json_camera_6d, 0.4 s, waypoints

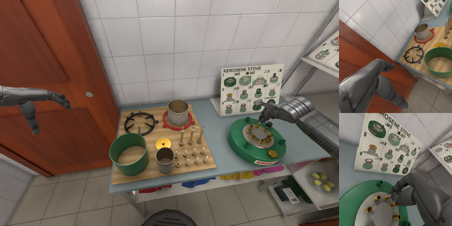R 463 35 653, 4 63 77, 45 -70 55, 0, tips 16 41 124, 24 51 126, 7 53 126, -10 41 59, -22 40 53. L -385 15 434, 0 70 71, -34 67 -66, 96, tips 15 12 123, 21 -106 124, 4 -106 125, -13 -107 122, -28 -104 102. Base. Head 5 45. Camera 631, 0 -71 -71
{"right": {"position": [0.463, 0.035, 0.653], "rotation": [-0.893, -0.323, 0.312, 0.448, -0.702, 0.553], "gripper": 0.000, "thumb": [0.016, 0.041, 0.124], "index": [0.024, 0.051, 0.126], "middle": [0.007, 0.053, 0.126], "ring": [-0.010, 0.041, 0.059], "little": [-0.022, 0.040, 0.053]}, "left": {"position": [-0.385, 0.015, 0.434], "rotation": [0.940, 0.243, -0.238, -0.340, 0.670, -0.660], "gripper": 0.096, "thumb": [0.015, 0.012, 0.123], "index": [0.021, -0.106, 0.124], "middle": [0.004, -0.106, 0.125], "ring": [-0.013, -0.107, 0.122], "little": [-0.028, -0.104, 0.102]}, "base": [0.000, 0.000, 0.000], "head": [0.087, 0.787]}

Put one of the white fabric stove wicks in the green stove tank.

{"right": {"position": [0.464, 0.043, 0.662], "rotation": [-0.893, -0.328, 0.308, 0.449, -0.698, 0.558], "gripper": 0.000, "thumb": [0.016, 0.047, 0.122], "index": [0.023, 0.047, 0.124], "middle": [0.006, 0.049, 0.124], "ring": [-0.010, 0.040, 0.059], "little": [-0.021, 0.040, 0.053]}, "left": {"position": [-0.384, 0.015, 0.434], "rotation": [0.940, 0.242, -0.239, -0.340, 0.670, -0.659], "gripper": 0.096, "thumb": [0.015, 0.012, 0.123], "index": [0.021, -0.106, 0.124], "middle": [0.004, -0.106, 0.125], "ring": [-0.013, -0.107, 0.122], "little": [-0.028, -0.104, 0.102]}, "base": [0.000, 0.000, 0.000], "head": [0.087, 0.787]}
